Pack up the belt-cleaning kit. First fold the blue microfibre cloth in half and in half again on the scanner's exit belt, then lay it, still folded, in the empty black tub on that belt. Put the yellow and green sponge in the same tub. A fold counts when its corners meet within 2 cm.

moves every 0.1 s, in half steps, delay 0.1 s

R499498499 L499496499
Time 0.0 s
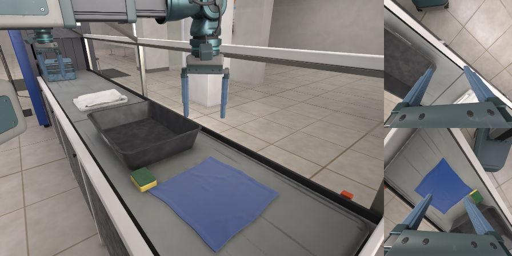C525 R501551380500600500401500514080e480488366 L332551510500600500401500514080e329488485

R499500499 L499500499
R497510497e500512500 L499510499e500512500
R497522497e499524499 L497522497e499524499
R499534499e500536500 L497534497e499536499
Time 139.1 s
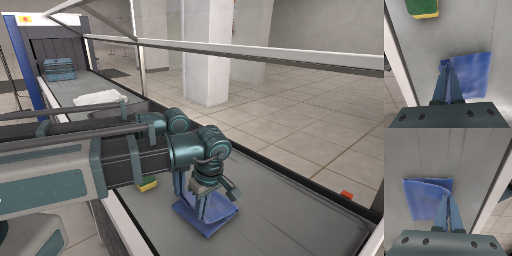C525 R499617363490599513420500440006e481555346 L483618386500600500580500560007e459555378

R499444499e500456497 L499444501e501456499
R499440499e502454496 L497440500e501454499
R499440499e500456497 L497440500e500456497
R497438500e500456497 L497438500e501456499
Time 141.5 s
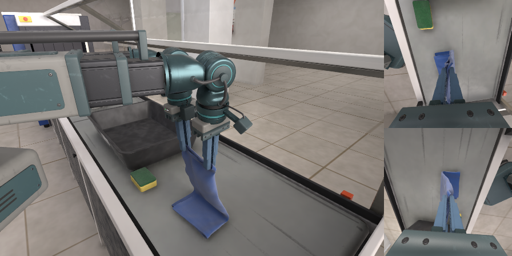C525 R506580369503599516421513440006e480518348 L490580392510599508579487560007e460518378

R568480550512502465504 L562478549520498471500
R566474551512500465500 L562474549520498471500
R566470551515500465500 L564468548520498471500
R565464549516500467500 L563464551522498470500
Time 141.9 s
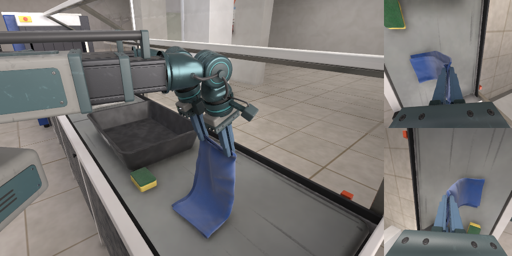C525 R521577380527593524427537442005e480518353 L504577402529593522573464558007e461518379

R565460549516502467500 L562460549523500472500
R564458548516502470500 L561456548522500473500
R562454546517502471500 L562454546522500473500
R562452546519500473500 L562452546519500473500
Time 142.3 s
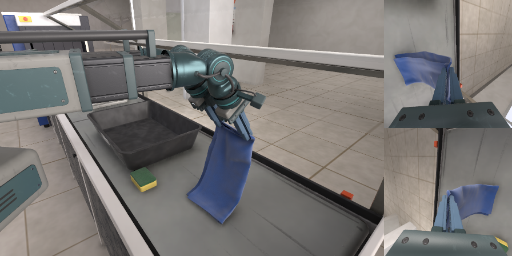C525 R535569391547581534437558449005e482518357 L518569413547581535563442551007e464518381

R561448545519500473500 L559448546519500473500
R560446543519500473500 L555446545520500474500
R557444543520500474500 L555444545520500474500
R553444542520498477500 L554444543519500476500
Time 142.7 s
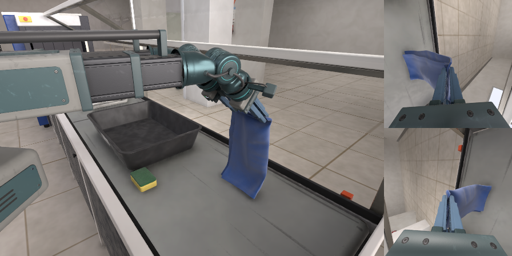C525 R548560401561566544450575458005e486518361 L531559423560566545551425541007e469518385

R542454532517498483500 L542454532515498481500
R529464520512500487500 L527464522511500485500
R514478509 L512478511506500492500
L501488504
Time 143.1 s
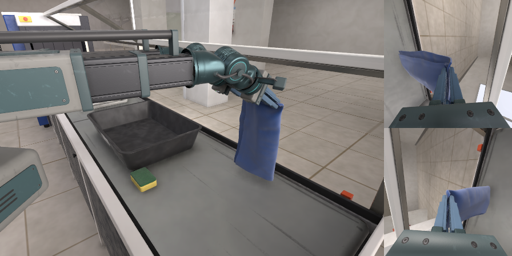C525 R557552407568553551459585466005e491518363 L540552429568553550541416534007e474518388

hold
hold
hold
hold
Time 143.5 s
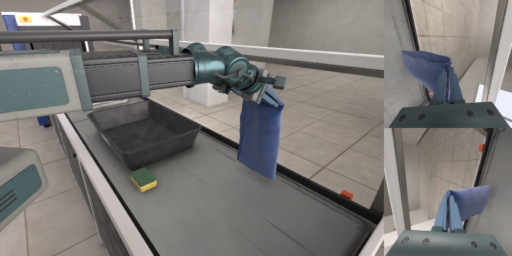C525 R557552407568553551459585466005e492518363 L540552430568553551541415534007e474518388

R497494497
hold
hold
hold
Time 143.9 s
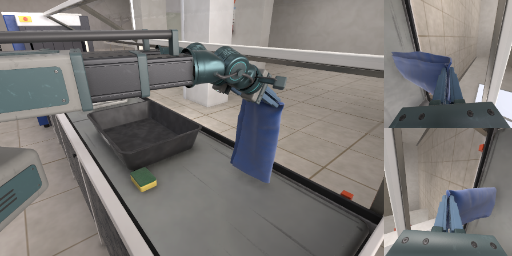C525 R557552407568553551459585466005e491518363 L540552429568553551541415534007e474518388

hold
hold
hold
hold
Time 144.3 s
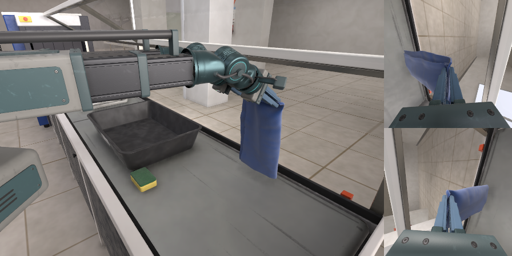C525 R557552407568553551459585466005e491518363 L540552430568553551541415534007e474518388

hold
hold
hold
hold
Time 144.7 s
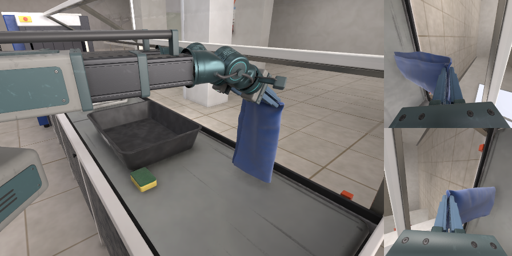C525 R557552407568553551459585466005e491518363 L540552430568553551541415534007e474518388

hold
hold
L496494498
hold
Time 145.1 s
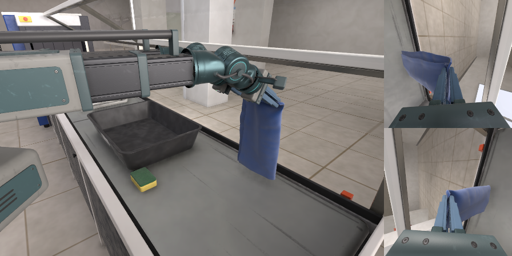C525 R557552407568553551459585466005e491518363 L540552430568553551541415534007e474518388

L497494500
hold
hold
hold
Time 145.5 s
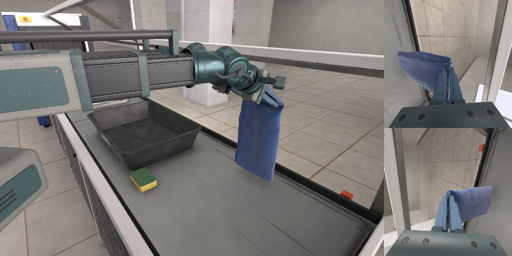C525 R557552407568553551459585466005e491518363 L540552430568553551541415534007e474518388

hold
hold
hold
hold
